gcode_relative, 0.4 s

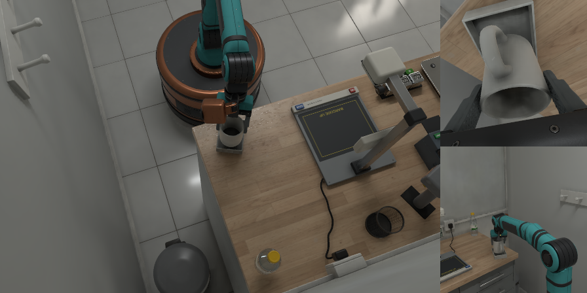R 721 -164 97, 37 -18 -91, 44 90 0, 79. Camera 1198 -386 1208, -35 14 -92, 33 94 1

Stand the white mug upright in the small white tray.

G91 G1 X0.7 Y0.3 Z-9.4 A0.0 B0.0 C0.0 S65.4
